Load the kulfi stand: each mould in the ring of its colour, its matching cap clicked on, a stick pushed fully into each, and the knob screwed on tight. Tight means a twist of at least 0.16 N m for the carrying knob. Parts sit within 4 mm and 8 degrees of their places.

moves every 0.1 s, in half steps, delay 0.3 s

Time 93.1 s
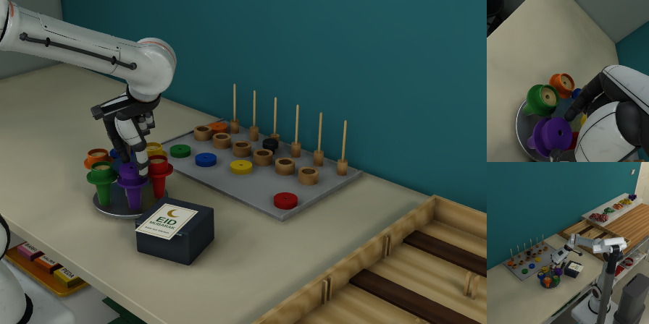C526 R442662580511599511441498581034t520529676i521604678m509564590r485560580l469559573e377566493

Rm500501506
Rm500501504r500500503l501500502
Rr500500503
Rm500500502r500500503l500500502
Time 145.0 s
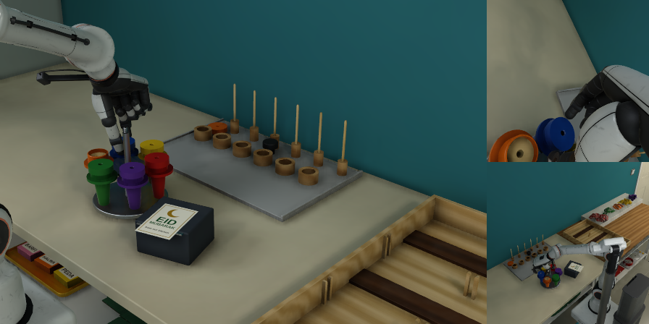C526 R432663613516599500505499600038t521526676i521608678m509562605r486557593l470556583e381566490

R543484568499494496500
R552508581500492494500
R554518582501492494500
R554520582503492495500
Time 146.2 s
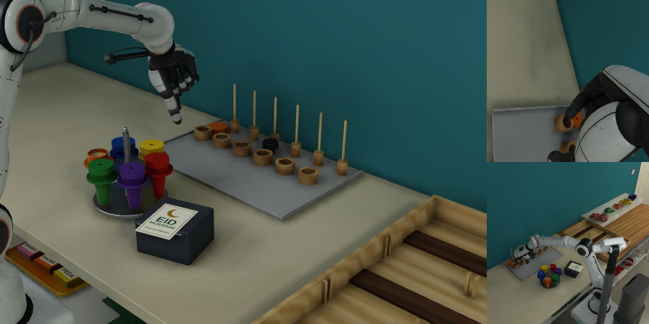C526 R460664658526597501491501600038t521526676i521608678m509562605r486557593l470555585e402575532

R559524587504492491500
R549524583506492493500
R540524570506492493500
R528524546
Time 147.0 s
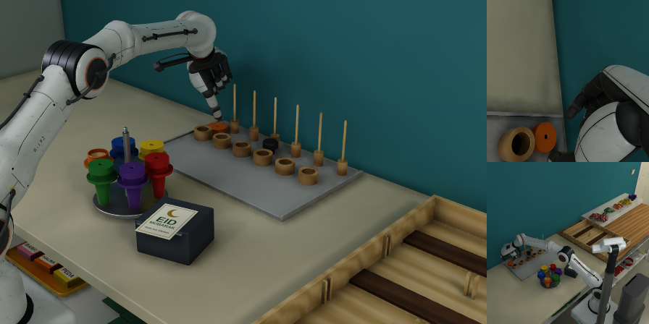C526 R481675690532595505481501598038t521526676i521608678m509562605r486557593l470555585e420607562

hold
hold
R501508496t500502500
R503520497t500507500i500495500m500500499r500500499l501500499
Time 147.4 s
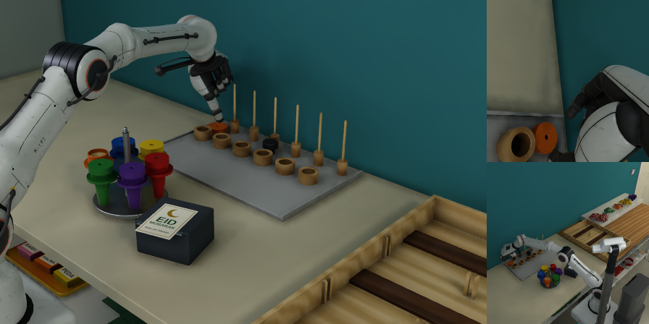C526 R482677690533594506481500598038t521526676i521608678m509562605r486557593l470555585e421607563

R503534497t500502500i500499500m500500501r499500500l501500500
R503542497500498498500t500498500
R502534492m500500501r500500501
R501518490500500500500
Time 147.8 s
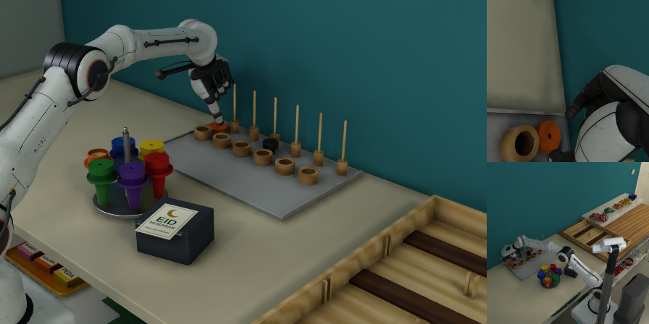C526 R482680690533594506481500598033t521530676i522606678m509562604r486557593l470555584e421608563

R501506488
R501506488
R502504490
hold
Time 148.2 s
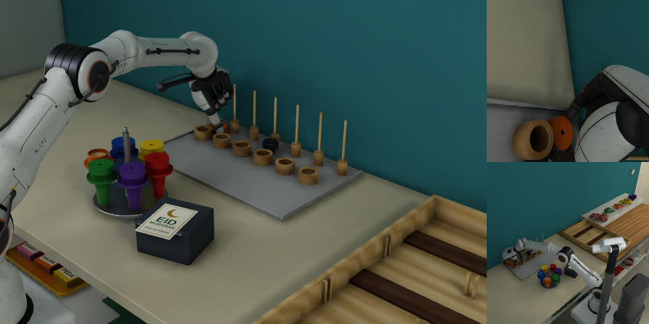C526 R482687689533594507481500598037t521526677i521607678m509562606r486557594l470555585e421608563

hold
Rt501498501
Rt501502500i500498500
Rt501504500i500493500
Rt501505500i500490500
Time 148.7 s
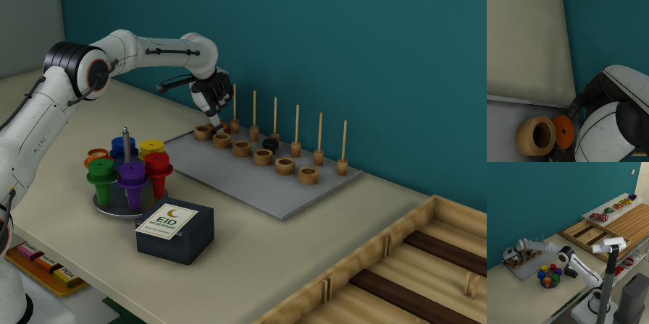C526 R483687688533594506481500598035t521528676i521607678m509562606r486557594l470555585e421607562

Ri500496500
Rt501504500i500496500
Rt501508499i500493499m500500499r500501499l500500499
Rt502517497i502484497m500500495r500500496l500500496
Rt503525494i503477494l501500496
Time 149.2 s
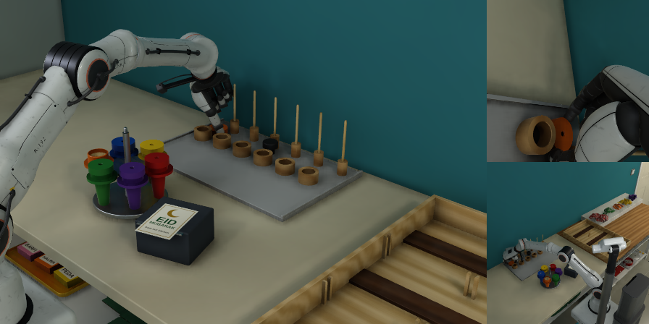C526 R483687688533594506481500598030t521530677i522601678m509562605r486557594l470555585e421607562

Rm500500495r500500496l501501496
R499498498t503526494i503476494m500500496r500500496l501501496
R498490500m500500496r500500496
R498474500m500500496r499501496l500501497
R499462496m500500496r499501496l500501497
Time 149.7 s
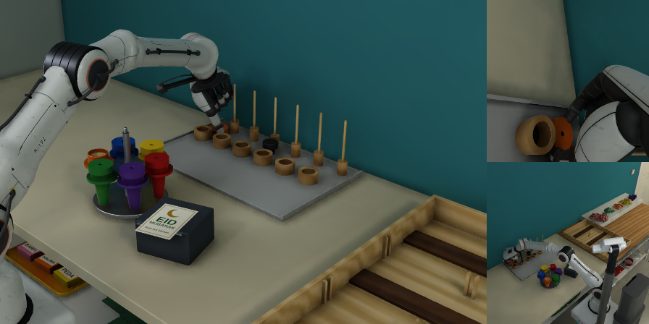C526 R483687688533594506481500598027t520532676i522599678m509562600r486557590l470556581e421607562

R499466496m500500496r500501496l500501497
R500476498m500500496r500501496l500501497
R500488498m500501496l500501497
hold
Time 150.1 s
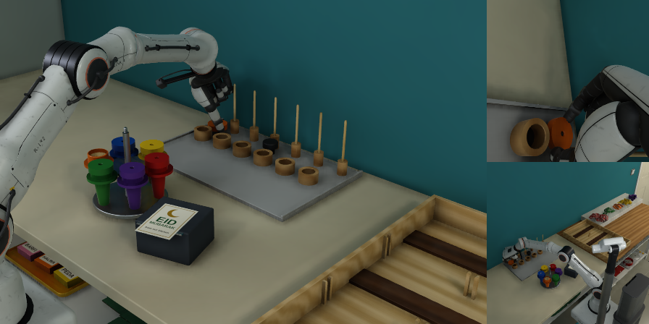C526 R482683688533594506481500598027t520532676i522598678m509562595r486557585l470557576e421606562

Rm500502498r499502498l500501499
hold
R499496498
R497488497r500502499
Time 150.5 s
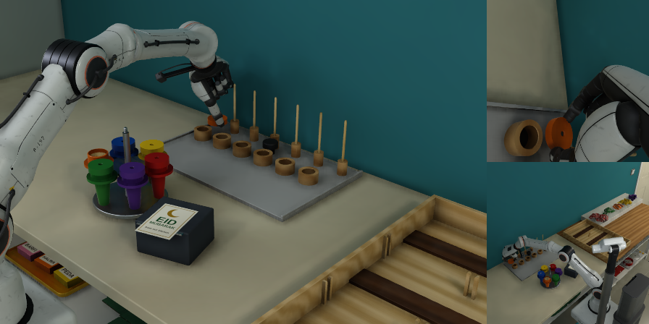C526 R482680688533594506481500598027t520532676i522598678m509564589r486559580l469559572e421606561

R494478492500498500500
R481470470500492500500
R468466447500488500500
R456460429500484500500
R448460419500480500500
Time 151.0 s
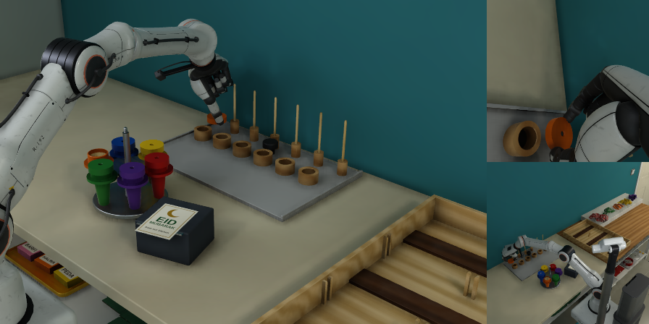C526 R481677687533594507479500598028t520532676i522598678m509564589r486561579l469559572e419602559

R441460413500478502500
R441458415497478503500
R441460415497478503500
R443464414497480503500
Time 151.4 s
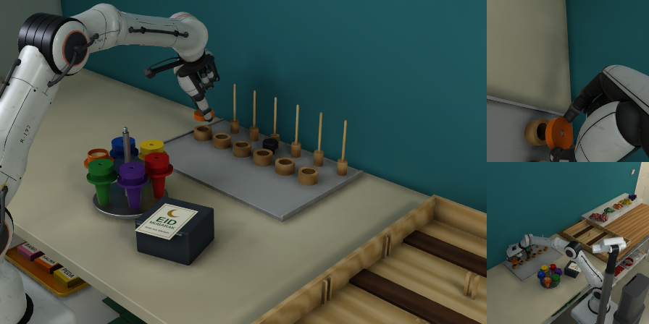C526 R471669672533593513467499594028t520532676i522598678m509564589r486561579l469559572e412585544

R446464412495480503500
R445464414495478503500
R443464415497478503500
R439466415497480503500
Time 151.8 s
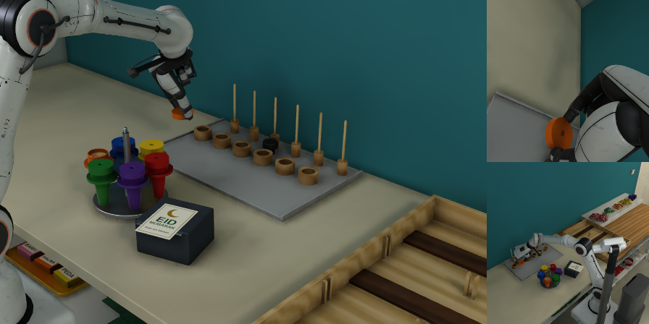C526 R458661654531593518452499588028t521532676i522598678m509564589r486561579l469559572e403574527

R439462415495480503500
R439460415496478501500
R441458413495478503500
R444458412495478503500
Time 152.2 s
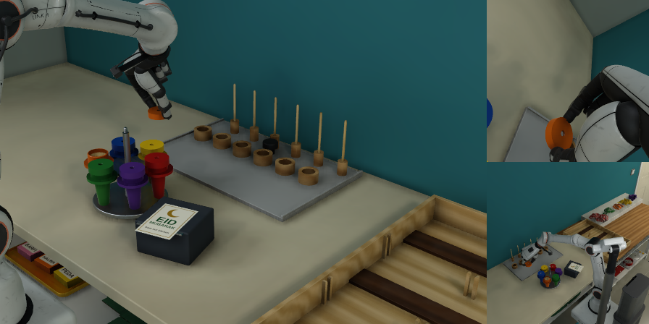C526 R447654639528593522440499580028t521532676i522598678m509564589r486561579l469559572e396569516

R446460412495478503500
R445466414495480503500
R448490421495480503500
R454518431495482503500t504525494
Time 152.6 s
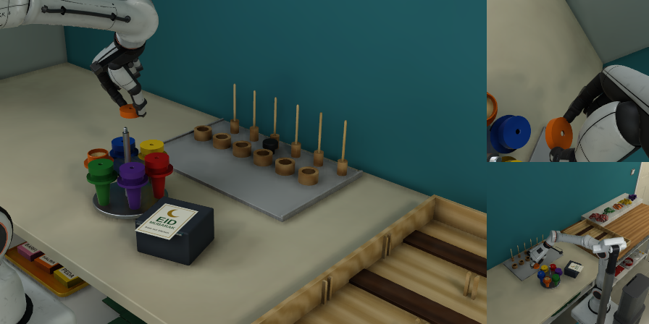C526 R432645618524593527426500568028t521532676i522598678m509564589r486561579l469559572e383566496

R467548450495488503500
R480562472
R490552489
R496532499498498501500
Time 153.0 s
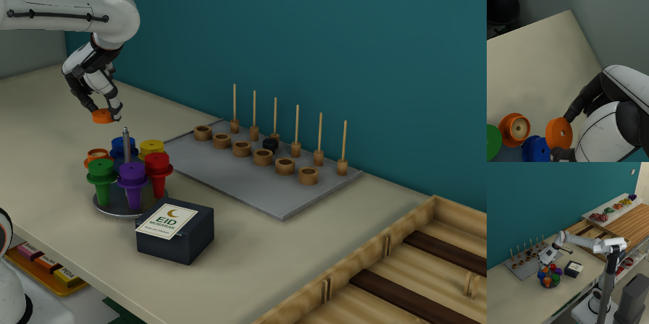C526 R422643603521593529419500558028t521532676i522598678m509564589r486561579l469559572e376567487

R500514500
hold
R500498498
hold
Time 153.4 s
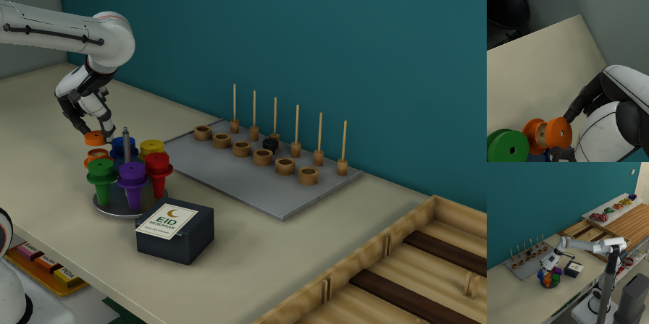C526 R418655600519594528417500555028t522532676i522598678m509564589r486561579l469559572e376567487

R500500498
R500508500
R500520502500500498500
R498530500
R497536497500500498500
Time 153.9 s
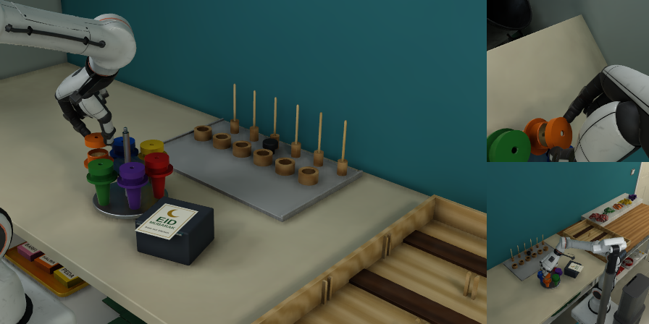C526 R419655600519594528417500555028t522532676i522598678m509564589r486561579l469559572e376567487

R499532496
R501524496
R500518498
R500522500
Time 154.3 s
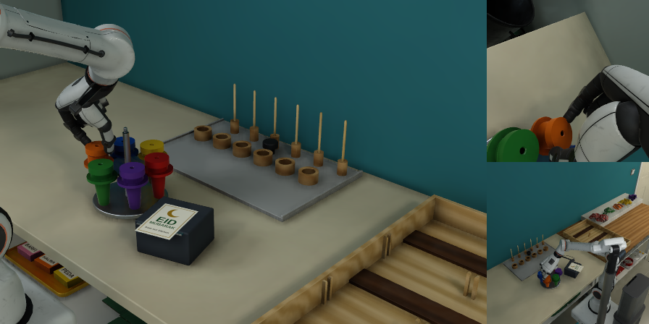C526 R418662600520594528417501555028t522532676i522598678m509564589r486561579l469559572e377567489

R502520500
hold
R502508500
R502496500
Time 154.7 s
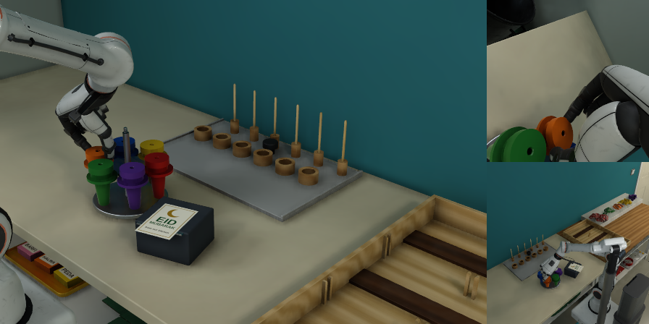C526 R418664600520594529417501556028t521532676i522598678m509564589r486561579l469559572e377567489

R500488500
R500480500t502525494
R500482498
hold
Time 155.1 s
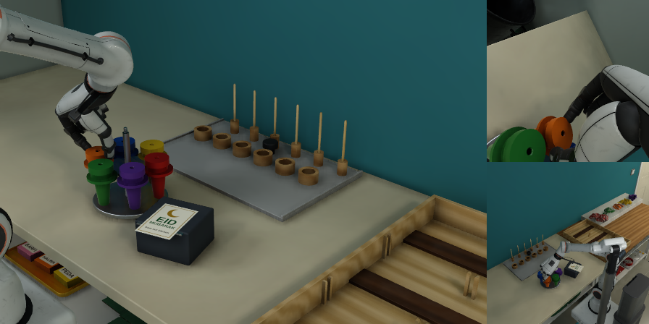C526 R418663600520594528417501556028t521532676i522598678m509564589r486561579l469559572e377567488

hold
hold
hold
hold
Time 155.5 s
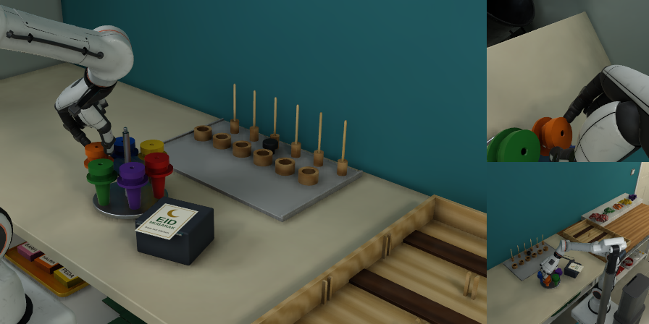C526 R418661600520594528417501555028t521532676i522598678m509564589r486561579l469559572e377567488

hold
R500504500
R500510500
R500512500
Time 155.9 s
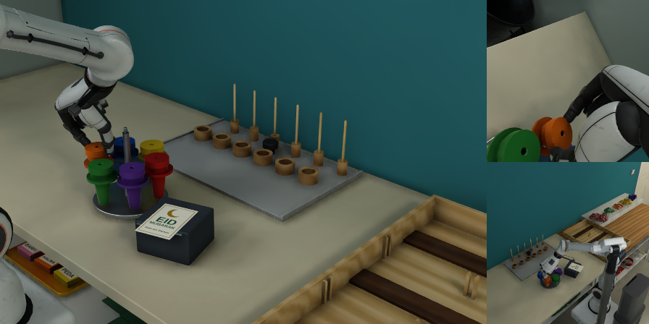C526 R418661600520594528417501555028t521532676i522598678m509564589r486561579l469559572e377567488

R500510500
R500506500
hold
hold
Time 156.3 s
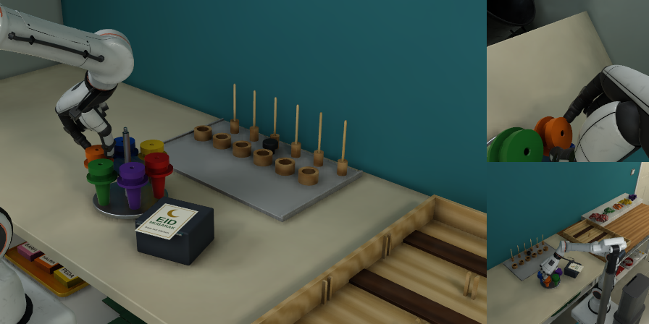C526 R418663600520594528417501555028t521532676i522598678m509564589r486561579l469559572e377567489

Rt501513498i501488498
Rt501500500i500499500
Rt500499500i500501500
Rt500499500i500501500
Rt500499500i500502500
Rt500498500i500502500
Rt500494500i500507500m500498506r500498505l501498504
Ri500506500m500499508l500498504
Rt501497500i500504500m500499508r500497510l501497508
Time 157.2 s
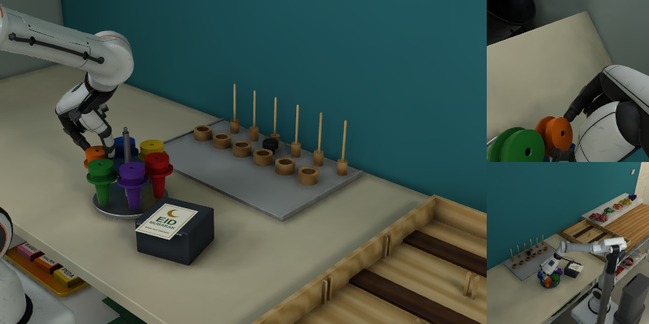C526 R418663600520594528417501555032t521529677i522602678m509564589r486561579l469559572e378567489

Rt501500500m500500509l500499505
Rm500499508r500500505l501500505
Rt500501500r500500503l501500502
Rm500500503r500500503l501500502
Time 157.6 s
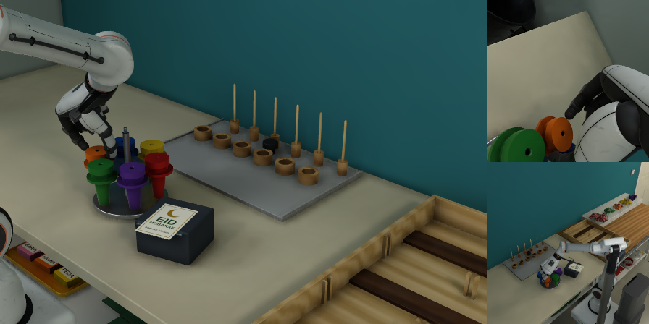C526 R418663600520594528417501555039t521525677i522607678m509563597r486558587l469556579e378567489

Rl500500502
Rr500499502l500500502
R500494498
R499484498l501499501
R499466498
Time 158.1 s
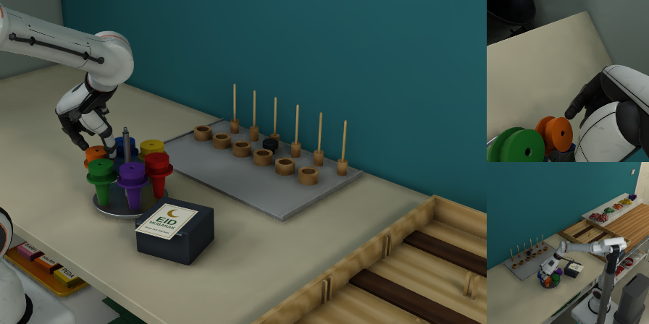C526 R418663600520594528417501555038t522526677i522607678m509562605r486558593l469556583e378567489

R499446498
R505426503500502500500
R517410513500504500500
R538420528502506499500
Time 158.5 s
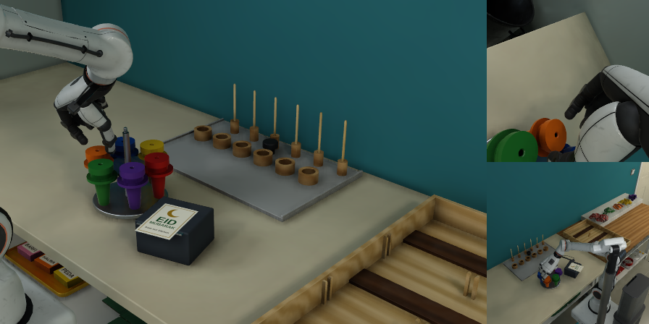C526 R418658600520594528417501555038t522526677i522607678m509562605r486557594l470555584e377567487

R561444546505510497500
R573476562505514495500
R579500569508514494500
R581512570510514494500
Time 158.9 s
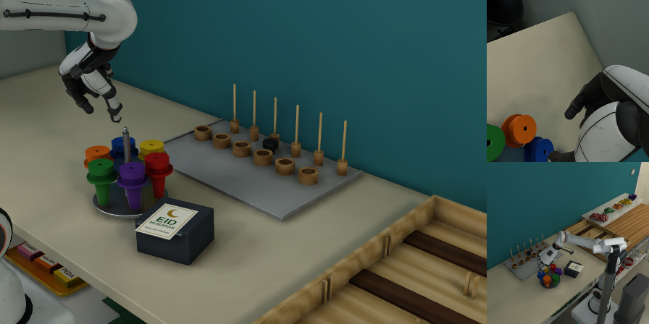C526 R423641605522593529419501558038t522526677i522607678m509562605r486557594l470555584e376567487

R583514570510516492500
R582512568510516492500
R580510566512514493500
R580508566513514491500
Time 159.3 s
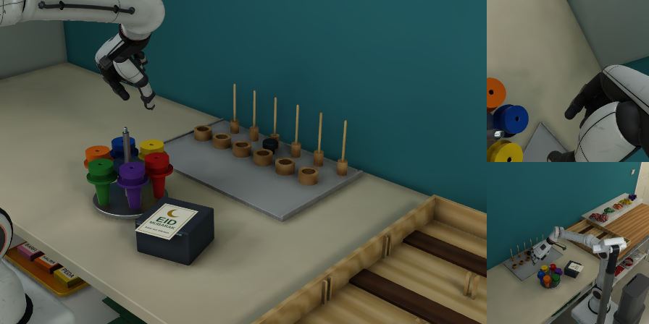C526 R444641622529591530427501568038t522526677i522607678m509562605r486557594l470555584e388566502

R580506566511516490500
R577504565511516490500
R576504567513514491500
R576504567512514493500
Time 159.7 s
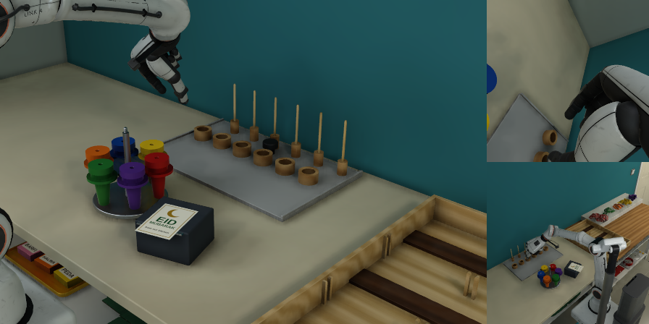C526 R462643637536588532435500576038t522526677i522607678m509562605r486557594l470555584e398569514

R578506567510514492500
R577510569511516490500
R576510567511516490500
R576508567513514491500
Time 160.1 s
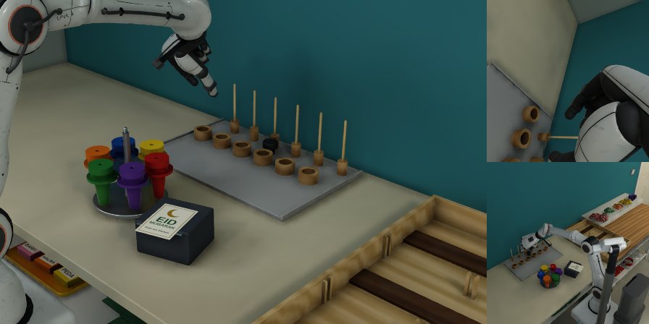C526 R479644652543584532443497582038t522526677i522607678m509562605r486557594l470555584e408574526

R576506567513514491500
R571510561510514492500
R559514552510512492500
R539518535
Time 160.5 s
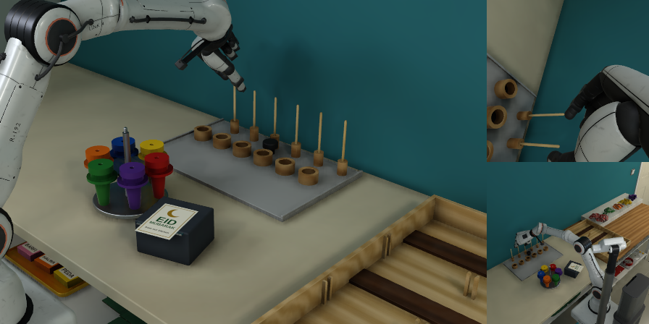C526 R494645665550581532452495588038t522526677i522607678m509562605r486557594l470555584e415581535

R518520517505502495500
R505516505
R500508500503502497500
hold
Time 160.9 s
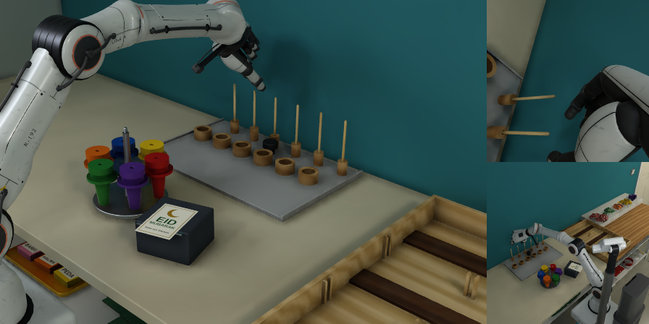C526 R506649674554578531458493590038t521526677i522607678m509562605r486557594l470555584e423590544

hold
hold
R499506498t500506500i500494500
R499516496t500512500i500489500
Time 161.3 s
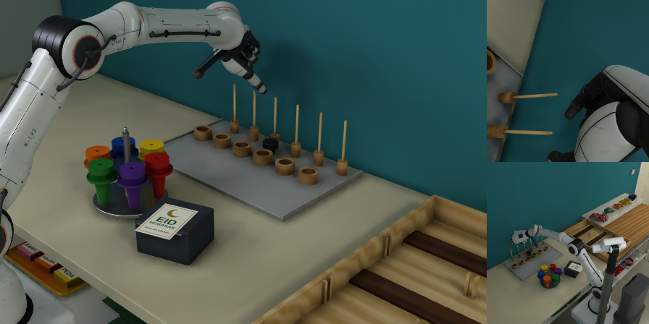C526 R506650675556577532459492591038t522526677i522607678m509562605r486557594l470555584e423591545

R501528496500498500500t500512500i500488500
R501536496t500511500i500487500
R501532496t500510500i500488500
R499518496t500509500i500494500
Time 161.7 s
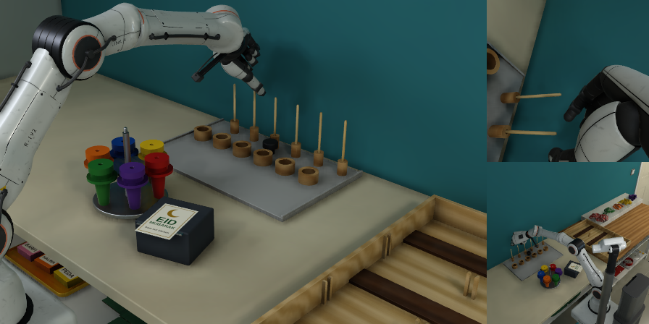C526 R506654675556577532458492591023t522536677i522598678m509562605r486557594l470555584e423591545

R499506496t500503500i500496500
Rt500499500
Rt500504499i501492498m500500499r500500499l500500499
Rt500502500i500499500m500500501r500501500l500500501
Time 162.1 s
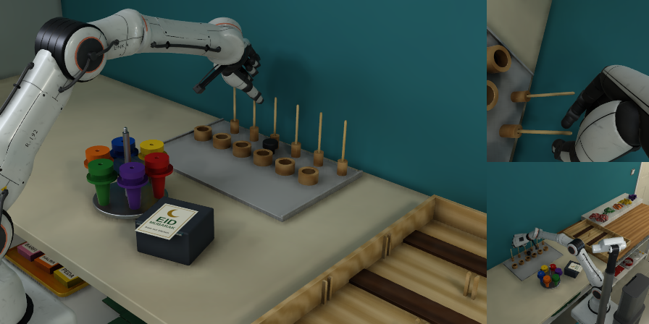C526 R506659674556577532458492590008t522546677i522588678m509562605r486557594l470555584e424591545

hold
Rm500500501r500500501l500500501
hold
hold
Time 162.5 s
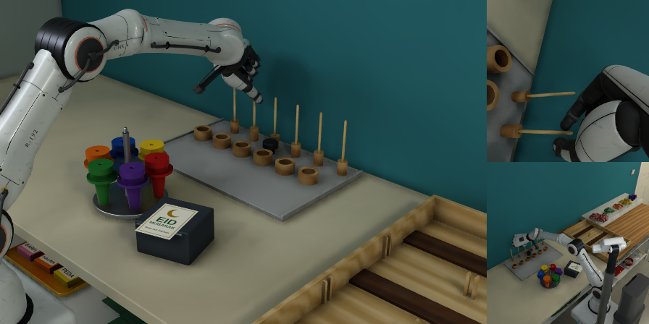C526 R506659674555577532458492590004t522547676i523584678m509562605r486557593l470555584e424591545

hold
Rt500505500i501494500
R499498498
Rt500505500i501493500
Rt499505500i500493500
R499496498t499504500i500494500
Rt500505500
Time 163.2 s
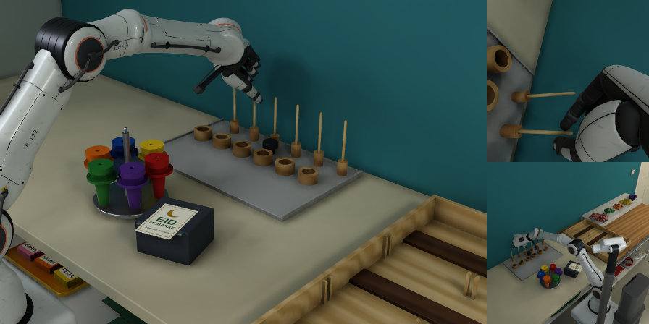C526 R506659674555577532458492590000t522551677i523581679m509562606r486557594l469555585e424591545

R499492498t501503499i501494498m500500499r500500499l501500499
R499484498t501505498i501493497m500500495r500500496l501501496
R499468496
R499452496i501495498m500500495r500500496l501500496
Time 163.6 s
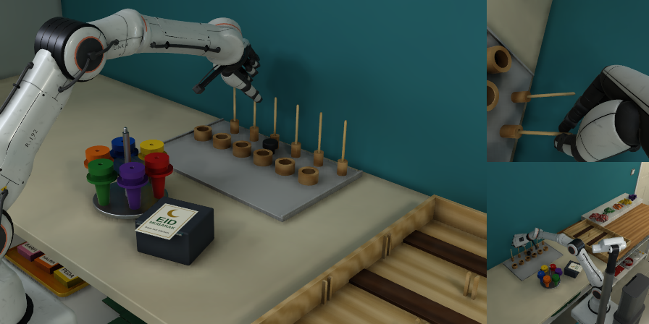C526 R506659674555577532458492590000t521553677i523577679m509562606r486557594l469555585e423591545

R499450496m500500495r500500496l500500496
R499464498
R500480498m500500496r500501496l500501497
hold
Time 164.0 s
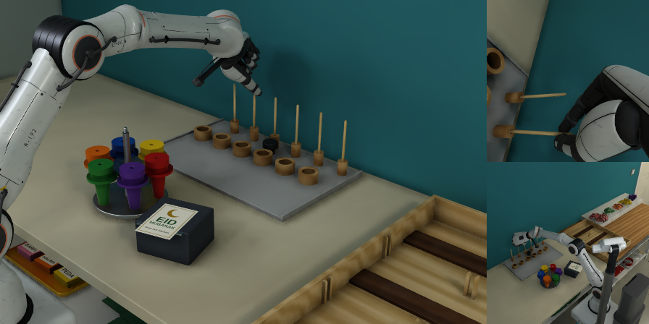C526 R506653674556576532458492590000t521553677i523576678m509562601r486557590l470556581e423590544

R500496498
Rm500500498r499502498l500501499
hold
R499492496
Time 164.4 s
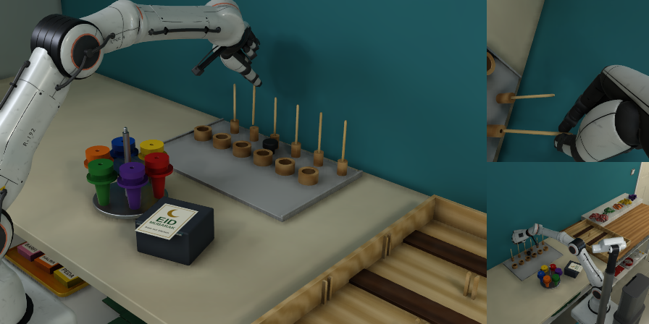C526 R506648674555577532458492590000t521553677i523576678m509562595r486558585l470557577e422590544

R498484493500502500500
R488476481495504503500
R474472463485506509500
R462470447478510513500
R453470434473514516500
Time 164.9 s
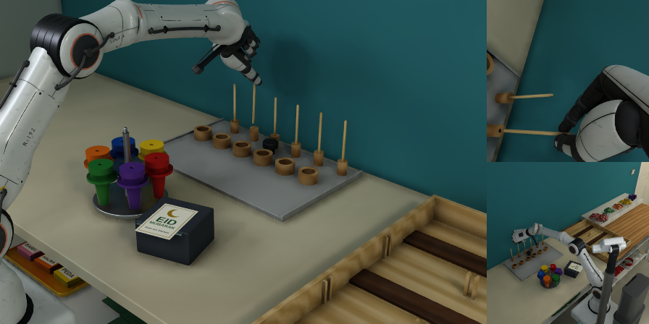C526 R506647674556577532459492591000t521553677i523576678m509562594r486559584l469558576e422589543

R447470425471516517500
R444472420469518517500
R440476419469520515500
R438482418470524511500
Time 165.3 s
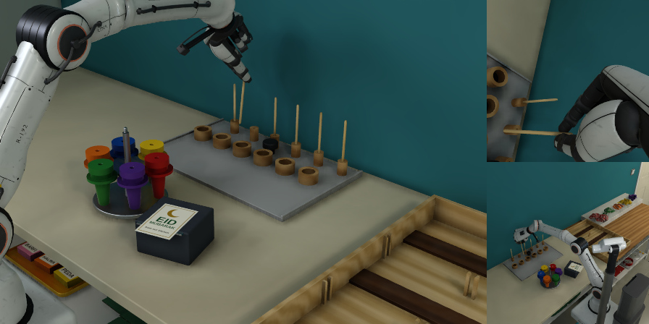C526 R498642663550585517465502594000t521553677i523576678m509562594r486559584l469558576e417584539

R440484419474528506500
R443482422477532502500
R447480425480534499500
R448480429481534493500
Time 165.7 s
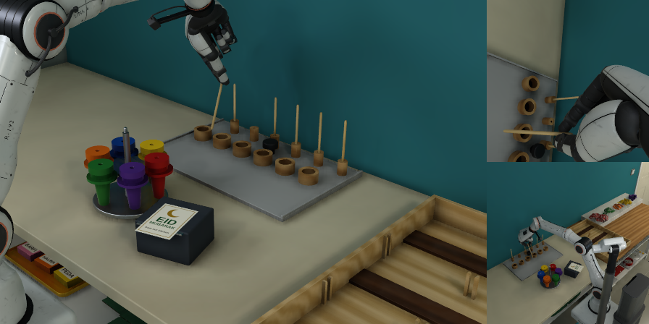C526 R485637645542590493478518596000t521553677i523576678m509562594r486559584l469558576e409577533

R449480432484534490500
R449480432488536489500
R449480432493536488500
R449476432498534485500
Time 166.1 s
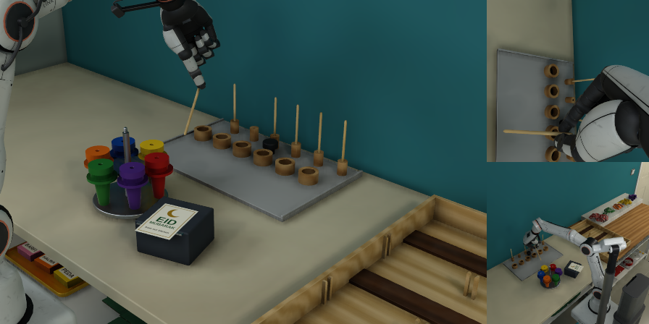C526 R474634627539587471502531595000t521553677i523576678m509562594r486559584l469558576e399572524

R449478432500532484500
R453484434502532482500
R458488438507530481500
R460486438509528480500
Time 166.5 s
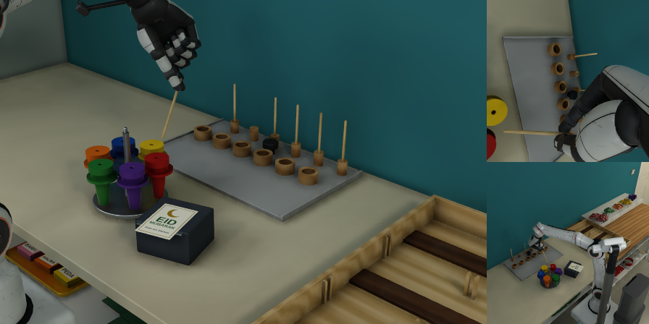C526 R462628610538582457533531589000t521553677i523576678m509562594r486559584l469558576e388567508

R462482439509528480500
R463482441511528480500
R465484444511528480500
R463486443512528478500t502506498i501496499
